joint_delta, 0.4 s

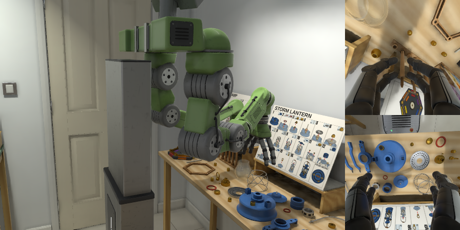R joints -28 -11 83 45 67 -156 5, 459 5 1015, 0 0 -100, 0 100 0, 126, tips 18 -74 147, 18 74 147, -18 74 147, -18 -74 147. L joints 15 9 49 48 31 -112 -33, 608 363 928, 21 15 -97, -60 80 0, 19, tips 18 17 147, 18 -18 146, -18 -17 146, -18 18 146. Torso joints 765. Base. Camera -345 -928 1431, 39 90 -20, 92 -39 2

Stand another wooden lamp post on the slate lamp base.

L500500500500500500500486t500492500i500507500m500508500r500494500 B500500500
